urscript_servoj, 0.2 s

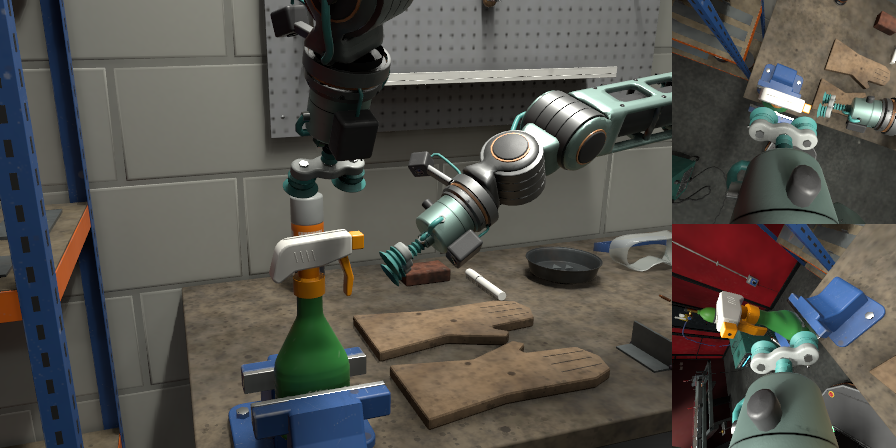R joints 136 56 54 124 24 -3 159, 540 -156 228, 53 66 -53, 31 -74 -60, 40. L joints 146 3 63 80 50 -40 143, 559 -51 345, 35 -29 -89, -63 -78 1, 40. Torso joints 655. Camera 285 415 465, 47 -84 -28, -87 -49 -2
servoj([2.3771, 0.9848, 0.9393, 2.1674, 0.4147, -0.0496, 2.7783]) # right
rq_move(0) # right
servoj([2.5427, 0.0478, 1.0973, 1.3958, 0.8705, -0.7015, 2.5041]) # left
rq_move(0) # left
set_torso([0.655])

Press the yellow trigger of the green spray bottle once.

servoj([2.3693, 0.9652, 0.9382, 2.1874, 0.4199, 0.0171, 2.8198]) # right
servoj([2.4857, 0.0147, 1.0723, 1.3435, 0.8309, -0.6911, 2.4573]) # left
